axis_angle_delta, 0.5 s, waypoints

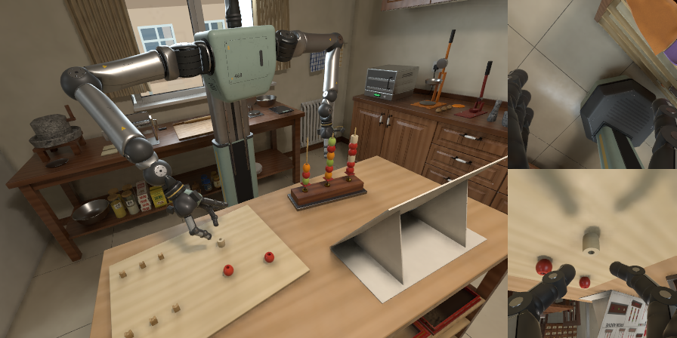R 462 -402 919, 41 36 -84, -66 75 0, 36, tips 0 -28 145, 23 103 129, 0 26 147, -23 98 133. L 207 440 810, 17 2 -99, 49 -87 7, 126, tips 0 76 145, 23 -74 147, 0 -74 147, -23 -74 147. Base. Camera 1011 -546 1431, -75 44 -50, 55 83 -9

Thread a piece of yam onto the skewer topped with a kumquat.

right position: 1.6 1.3 -4.2; gripper: 2.8; thumb: 0.0 0.6 0.0; index: 0.0 -0.1 0.0; middle: 0.0 -0.5 0.0; ring: 0.0 0.4 -0.4
left position: 0.0 0.0 0.0
base: 0.0 0.0 0.0
